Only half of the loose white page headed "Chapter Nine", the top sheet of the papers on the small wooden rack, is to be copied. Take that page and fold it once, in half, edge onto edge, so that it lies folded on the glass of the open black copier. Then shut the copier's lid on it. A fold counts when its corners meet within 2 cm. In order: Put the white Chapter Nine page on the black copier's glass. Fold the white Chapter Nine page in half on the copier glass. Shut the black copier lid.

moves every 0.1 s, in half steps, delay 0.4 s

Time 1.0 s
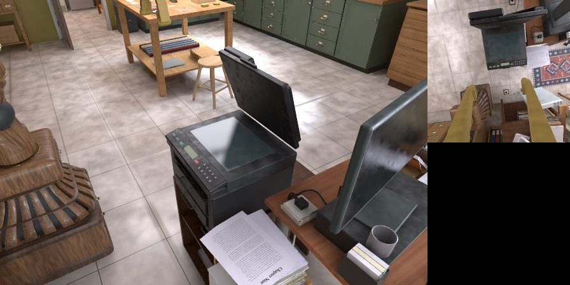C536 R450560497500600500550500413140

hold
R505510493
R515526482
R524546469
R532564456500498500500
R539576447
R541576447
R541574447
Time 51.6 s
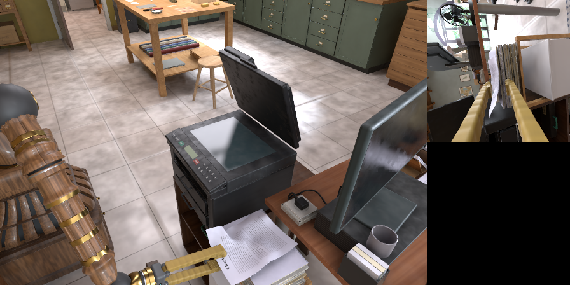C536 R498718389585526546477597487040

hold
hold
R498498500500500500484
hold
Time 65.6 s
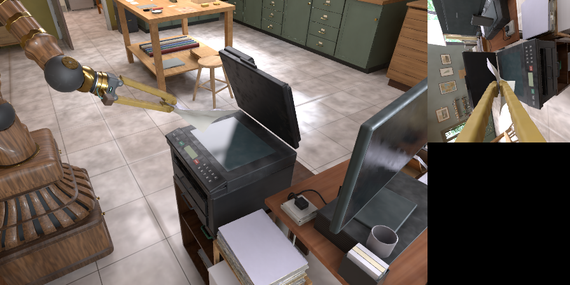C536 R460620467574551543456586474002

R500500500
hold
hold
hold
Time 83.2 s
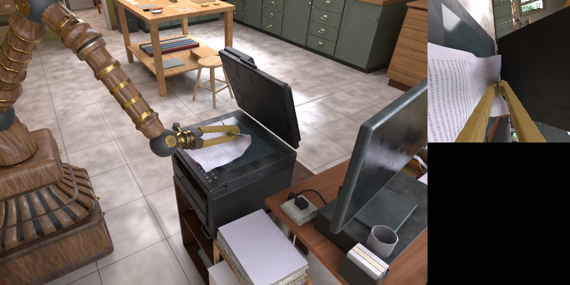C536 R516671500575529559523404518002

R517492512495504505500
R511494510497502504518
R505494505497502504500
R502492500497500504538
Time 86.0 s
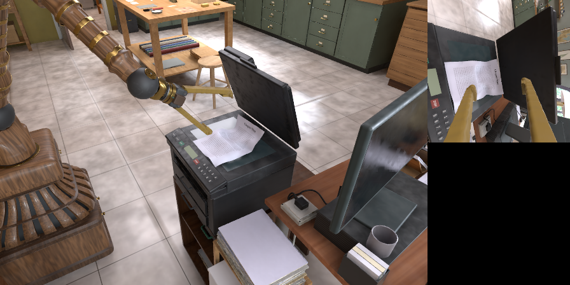C536 R500644493571557542549418529140

R500500500442452464500
R500500500442452464500
R500498500440452464500
R500498500440452464500
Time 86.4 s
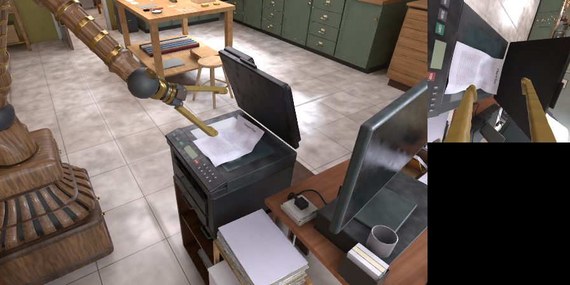C536 R500644493570558542518429568140

R500500500440452466500
R500500500442452466500
R500498500442450464500
R500500500440450464500
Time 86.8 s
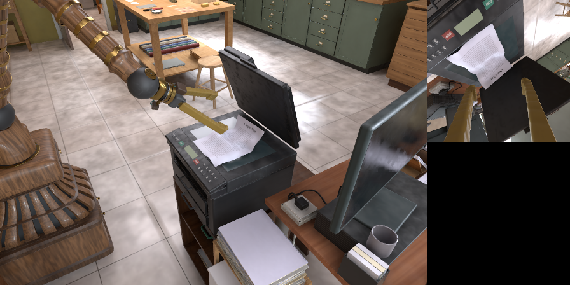C536 R500644493571557542473468591140

R500500500440452464500
R500498500442452464500
R500498500442452464500
R500500500440452464500
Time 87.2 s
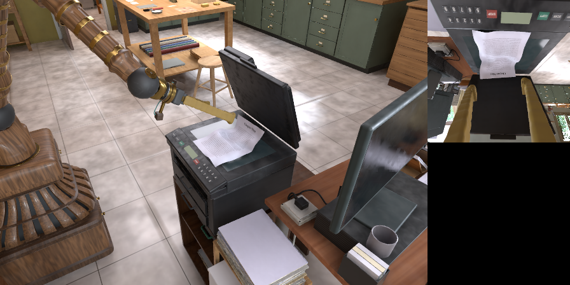C536 R501644493570557542438520576140

R500500500440452466500
R500500500440452466500
R502502502452462480500
R507506507469480506500
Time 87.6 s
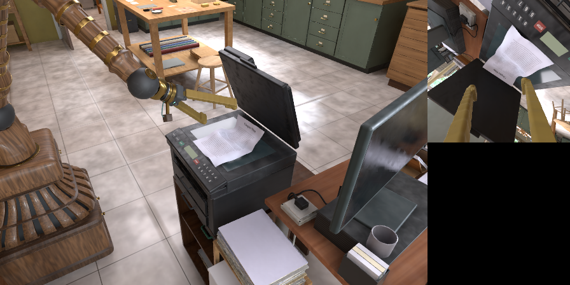C536 R501644493571557542430565530140

R511510510479494523500
R511510508482498530500
R511508508482500530500
R511508508482500528500
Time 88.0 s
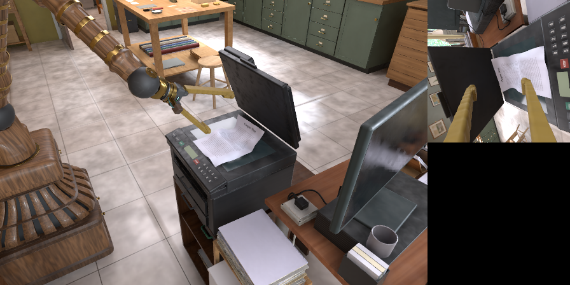C536 R501644493569559541446580476140

R511510508482500528500
R511512508482498530500
R511514508480498530500
R513516508480500528500
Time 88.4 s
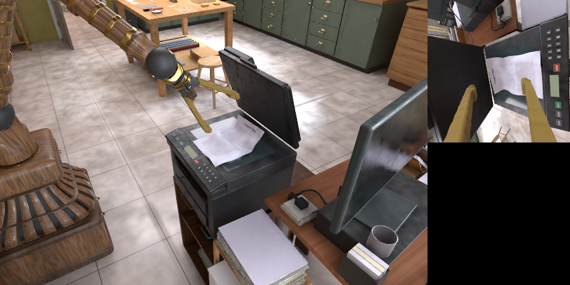C536 R503646495554577534432564463140

R513520510482500528500
R513522508482498530500
R513524510482498530500
R513522510480498528500
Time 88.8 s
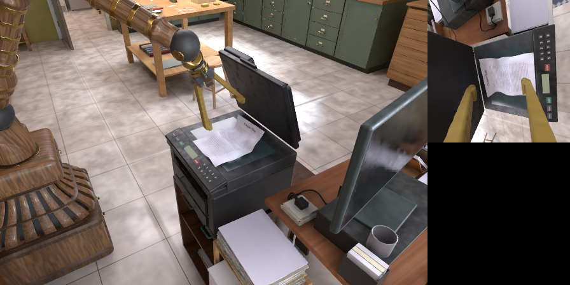C536 R506649497535591522421542455140

R511518510483498524500
R507514505488500517500
R504508503493500509500
R502502500497500504500
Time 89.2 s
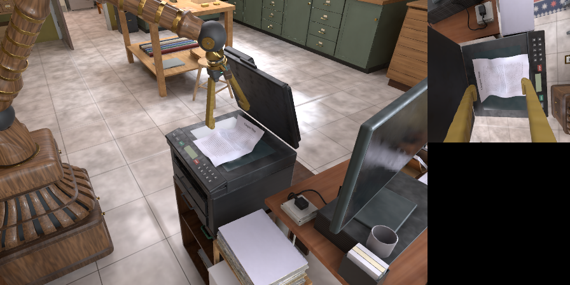C536 R509654498514599510415517450140

hold
hold
hold
hold
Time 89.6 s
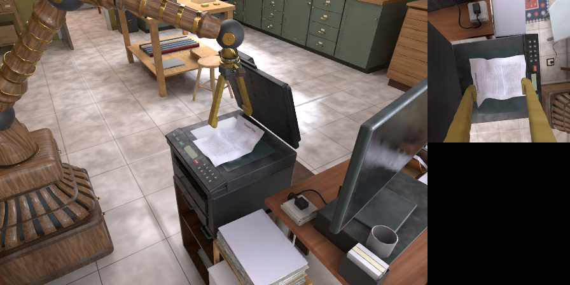C536 R511657500501600500414500449140

R500500500500478500492
R500500500500454500484
R500500500500434500500
R498500500500420500476
R498498500500414500500
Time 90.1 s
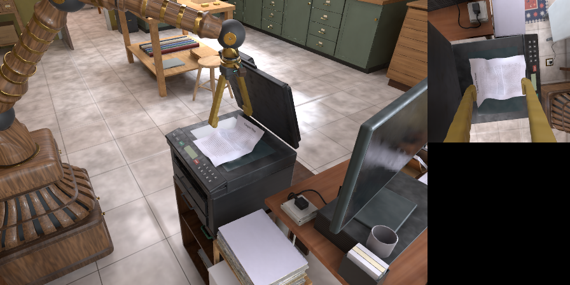C536 R511657500500600500414500449140

R500498500500414500500
R500500500500414500489
R500500500500412500500
R500498500500412500487
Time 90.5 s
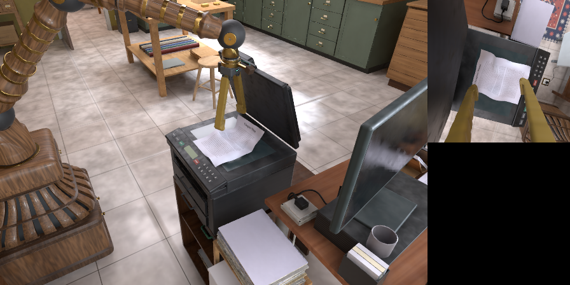C536 R511657500500600500448500415126

R500498500500414500500
R500500500498414500493
R500500500498412500500
R500500500500412500500
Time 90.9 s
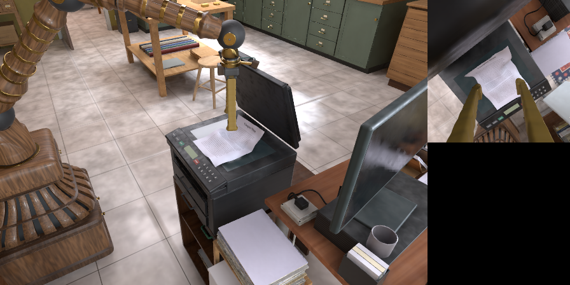C536 R511657500500600500513500401106

R500500500500414500500
R500498500500414500500
R500498500500414500500
R500500500500412500500
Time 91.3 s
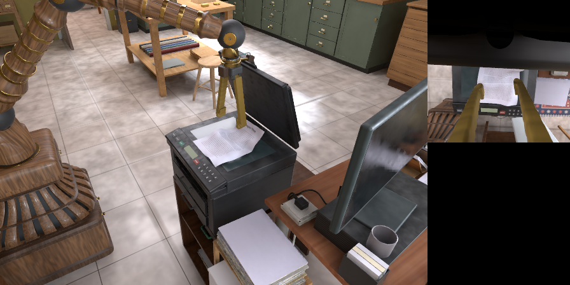C536 R511657500500600500572500431095

R498500500500414500500
R498500500500428500500
R500500500500444500500
R497512496500468500500
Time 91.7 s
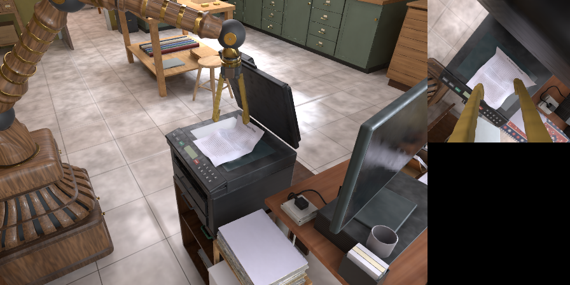C536 R511657500500600500600500490095

R489528490
R484546484
R481558479
R481564479
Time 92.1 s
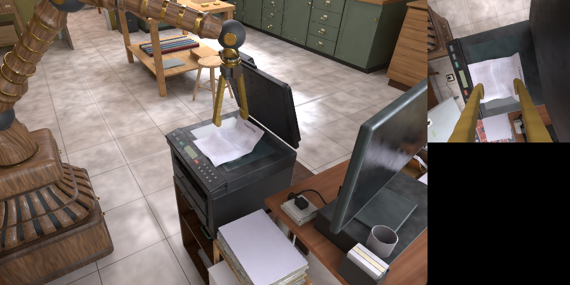C536 R511657500500600500589500545095

R484560484
R491554491
R497546496
R498534500
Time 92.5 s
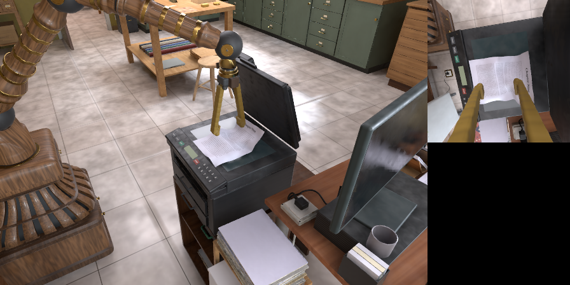C536 R507667496500600500587500549095

R500524500
R502518500
R500516500
R500512500
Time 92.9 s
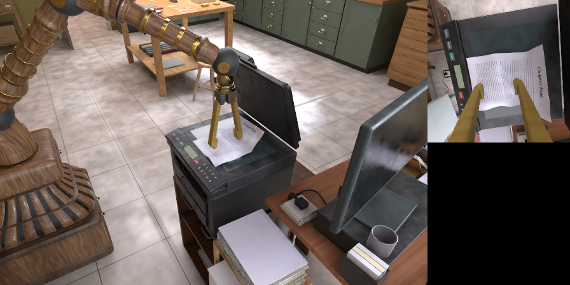C536 R505679494500600500587500549095

R500510500
hold
hold
hold
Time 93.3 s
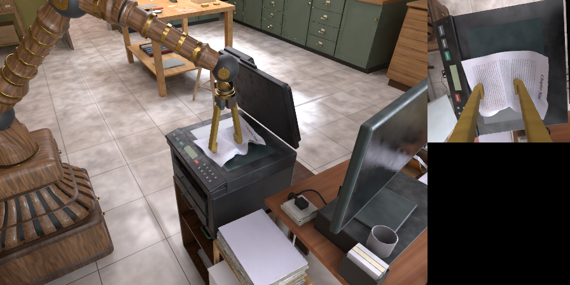C536 R505684494500600500587500548095

R500508502
R505506507500504500500
R511506511500510500500
R510506515500518500500
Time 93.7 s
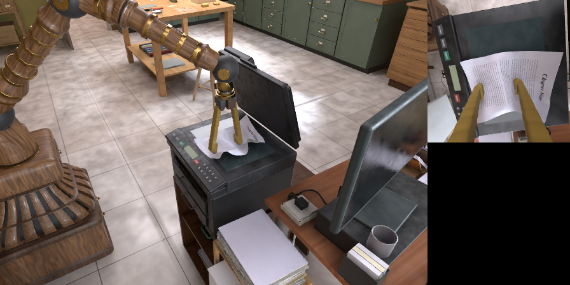C536 R505684494500600500587500548095

R508506519500524500500
R507506523500528500500
R506508527500532500500
R502508529500534500500
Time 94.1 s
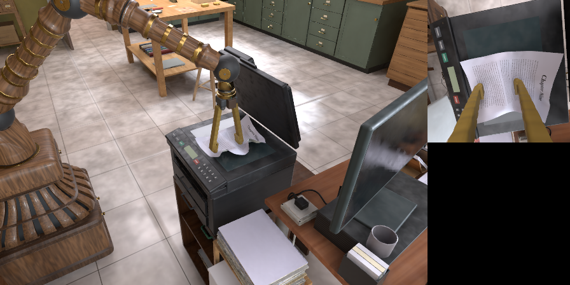C536 R507684495500600500589500545095

R500508528500534500500
R498506528500534500500
R494508527500532500500
R490508527500532500500
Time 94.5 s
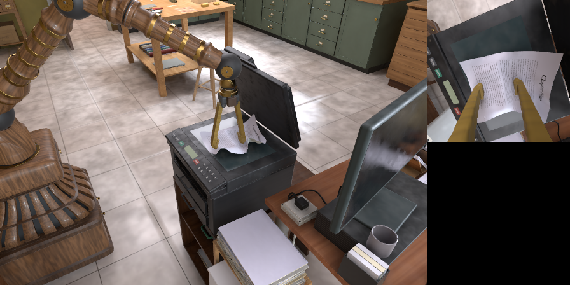C536 R508684500500600500597500526095

R488508527502534500500
R486508526502534500500
R484506526500534500500
R482508526500534500500
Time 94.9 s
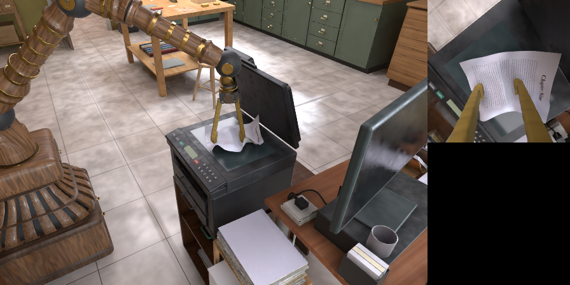C536 R508684506500600499600500501095

R481508524500534500500
R477506523500534500500
R473506523500532500500
R471506522500532500500
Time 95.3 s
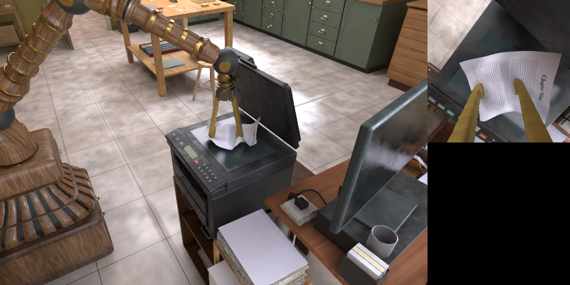C536 R505684511500600500597500476095

R471506522500534500500
R469506520500534500500
R465506520500534500500
R467506522500534500500
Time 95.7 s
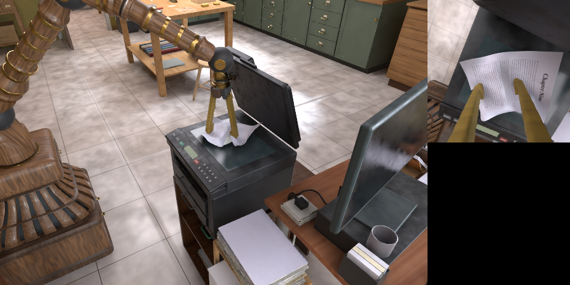C536 R501684516500600500588500453095

R471506524500532500500
R475506525500528500500
R483506522500526502500
R488506517500520502500
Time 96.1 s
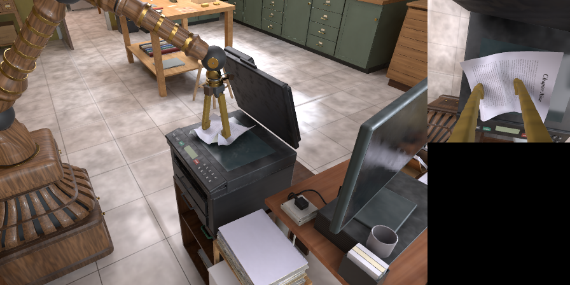C536 R494684520500600500573500432095

R490508513500512500500
R495508507500506500500
hold
hold
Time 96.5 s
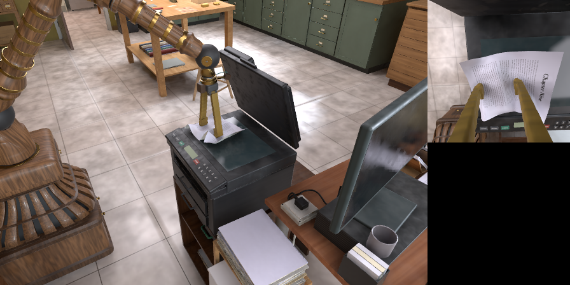C536 R489684525500600500556500417096

hold
R500506502
R500500502
R500492502
